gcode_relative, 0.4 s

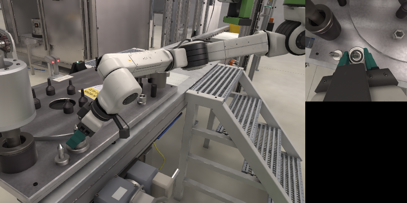R 276 762 202, 26 57 -78, 91 -41 0, 46. Camera -292 716 587, 86 -27 -43, -28 -96 6

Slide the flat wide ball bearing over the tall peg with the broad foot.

G91 G1 X0.4 Y0.1 Z-2.6 A0.0 B0.0 C0.0 S61.3
